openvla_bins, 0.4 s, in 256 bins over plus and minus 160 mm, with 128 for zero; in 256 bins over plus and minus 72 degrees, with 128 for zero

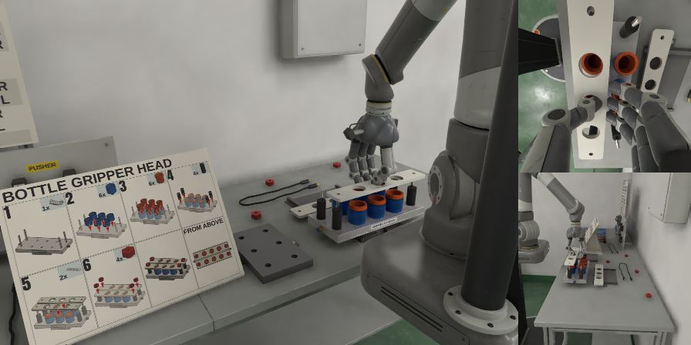R 292 17 999, 2 93 38, -47 -33 82, 4, tips 0 -15 174, 30 12 177, 0 12 177, -30 12 177. Base. Camera 524, -4 -93 -36

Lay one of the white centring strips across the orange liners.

128 132 129 128 128 128 0 128 128 128 128 128 128 128 128 128 128 128 128 128 128 128
